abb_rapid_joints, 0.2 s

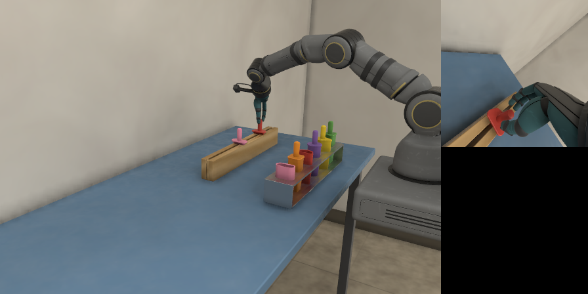R joints 4 53 -16 60 -26 53 76, 613 -214 120, 0 0 -100, 25 -97 0, 30, tips 12 19 105, 20 61 105, 5 61 105. Torso joints 587. Base. Camera 6 1024 452, 50 -81 -30, -85 -53 1
MoveAbsJ [4.2,52.7,-15.6,60.4,-25.7,53.2,76.4], vmax, fine, tool0;
g_MoveTo 29.7;
Set_thumb [12.1,18.6,104.6];
Set_index [20.4,60.9,105.5];
Set_middle [5.0,60.9,105.4];
Set_torso [586.8];
Set_base [0.0,0.0,0.0];

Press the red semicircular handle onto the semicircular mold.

MoveAbsJ [3.7,54.5,-16.1,61.6,-26.0,50.6,78.3], vmax, fine, tool0;
g_MoveTo 17.2;
Set_thumb [13.1,24.6,104.6];
Set_index [20.4,54.9,105.4];
Set_middle [5.0,53.7,105.4];
Set_base [0.0,0.1,0.0];
